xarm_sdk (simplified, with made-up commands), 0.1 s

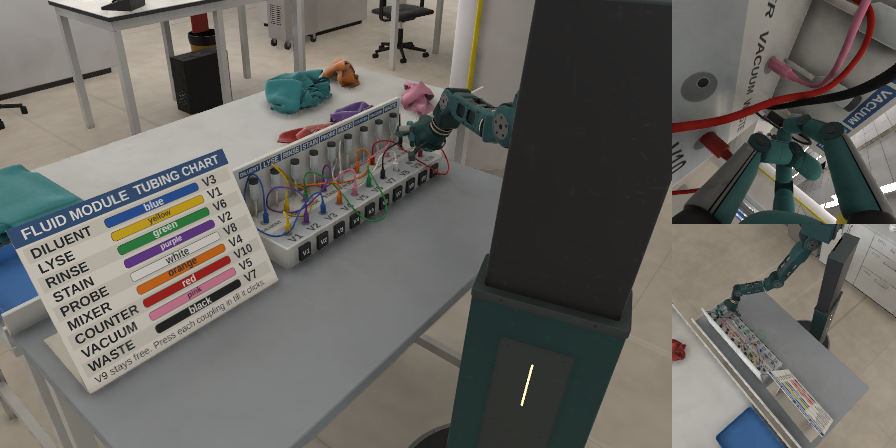R 503 470 987, 47 79 -39, 21 33 92, 14, tips 0 30 106, 7 4 149, -7 4 149. Base. Camera -898 16 1625, 76 36 -54, 43 -90 0
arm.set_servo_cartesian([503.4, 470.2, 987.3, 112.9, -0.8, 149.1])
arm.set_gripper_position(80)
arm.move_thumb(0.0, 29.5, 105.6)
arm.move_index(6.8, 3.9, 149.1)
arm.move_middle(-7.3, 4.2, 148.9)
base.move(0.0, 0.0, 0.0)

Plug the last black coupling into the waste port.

arm.set_servo_cartesian([504.8, 477.0, 978.9, 112.7, -1.1, 149.1])
arm.set_gripper_position(0)
arm.move_thumb(0.0, 29.6, 105.8)
arm.move_index(-3.1, -1.0, 142.6)
arm.move_middle(3.1, -1.0, 142.4)
